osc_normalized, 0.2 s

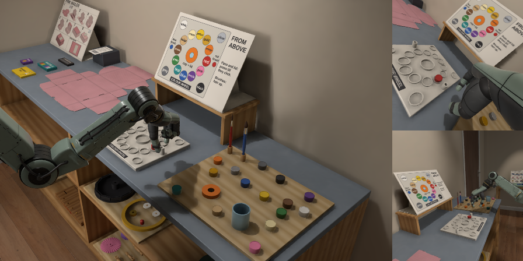R 646 -168 100, 4 2 -100, 96 27 4, 20, tips 20 28 148, 20 84 150, 8 51 87, -13 48 79. Base. Camera -131 -1004 831, 64 57 -51, 67 -74 2

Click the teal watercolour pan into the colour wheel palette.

[-0.113, -0.213, 0.024, -0.002, 0.005, -0.296, 0.65, 0.000, 0.000, 0.000, 0.000, 0.000, 0.000, 0.000, 0.001, 0.006, 0.000, 0.000, 0.008, 0.000, 0.000, 0.000]
